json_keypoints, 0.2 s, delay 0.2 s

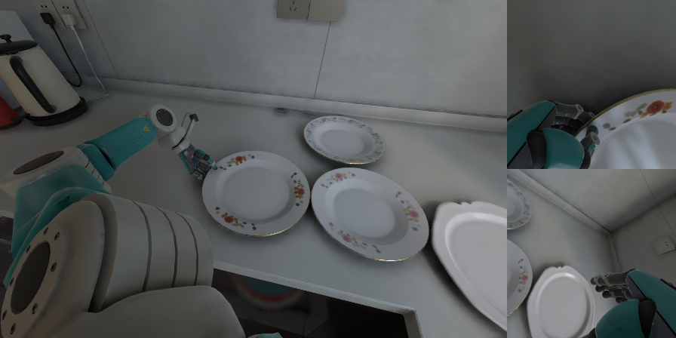R 395 46 290, 0 0 -100, 100 0 0, 63, tips 10 -8 81, 14 69 82, 3 70 83, -8 70 80, -19 69 68. L 207 424 38, 68 -66 -32, 19 -25 95, 0, tips 13 -40 72, 15 -48 83, 2 -48 82, -8 -52 80, -18 -61 71. Head 58 45. Camera 91 72 395, 37 60 -71, 85 -53 0
{"right": {"points": [395.5, 46.2, 409.5, 353.5, 45.9, 289.6, 436.8, 46.1, 289.4], "thumb": [9.8, -7.6, 81.3], "index": [13.9, 69.4, 82.1], "middle": [2.6, 69.8, 82.7], "ring": [-8.3, 70.1, 80.3], "little": [-18.6, 68.6, 67.6]}, "left": {"points": [125.3, 502.6, 76.0, 209.1, 421.0, 47.5, 205.3, 426.1, 28.6], "thumb": [12.6, -39.6, 72.5], "index": [15.3, -47.6, 82.8], "middle": [2.1, -48.2, 81.9], "ring": [-8.1, -52.4, 80.1], "little": [-17.7, -60.5, 71.5]}, "head": [1.011, 0.785]}

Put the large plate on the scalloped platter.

{"right": {"points": [395.3, 46.1, 409.5, 353.4, 45.9, 289.6, 436.8, 46.1, 289.4]}, "left": {"points": [126.2, 500.9, 79.9, 211.6, 417.5, 54.8, 201.8, 430.8, 14.7], "thumb": [9.7, -12.9, 82.4], "index": [13.9, -45.6, 82.1], "middle": [3.1, -44.2, 83.3], "ring": [-8.1, -46.4, 80.1], "little": [-18.0, -48.4, 72.3]}}
